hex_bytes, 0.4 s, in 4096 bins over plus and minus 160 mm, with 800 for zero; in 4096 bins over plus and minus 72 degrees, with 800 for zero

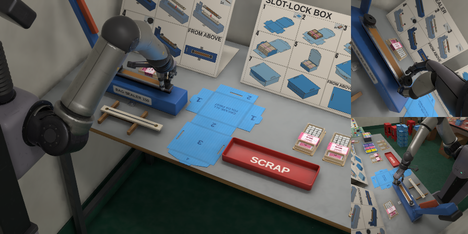R -66 1145 1446, -1 100 -1, 28 1 96, 35, tips 13 15 104, 20 63 105, 5 63 105, -8 34 55. Camera 1239, -2 67 75, 100 3 0

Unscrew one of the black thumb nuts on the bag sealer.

7F58057FD7ED7FCA1790A800800800800800800800800800800800800
